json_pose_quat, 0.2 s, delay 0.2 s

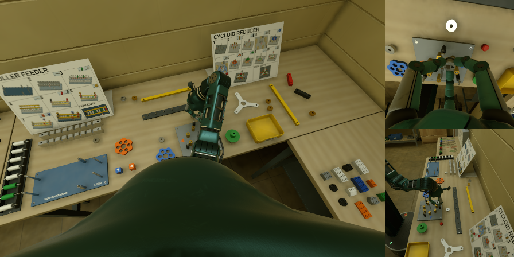R 532 -66 113, 0 0 -100, -20 -98 0, 20, tips 0 -18 151, 16 9 152, -17 10 152. Base. Camera 95 -5 792, 48 -4 -88, -8 -100 0
{"arm": {"position": [0.532, -0.066, 0.113], "rotation": [0.001, 0.995, -0.098, 0.001], "gripper": 0.020, "thumb": [0.000, -0.018, 0.151], "index": [0.016, 0.009, 0.152], "middle": [-0.017, 0.010, 0.152]}, "base": [0.000, 0.000, 0.000]}

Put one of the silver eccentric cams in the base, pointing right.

{"arm": {"gripper": 0.006, "thumb": [0.000, -0.004, 0.145], "index": [-0.005, -0.001, 0.140], "middle": [0.004, -0.001, 0.139]}, "base": [-0.069, 0.000, -0.001]}
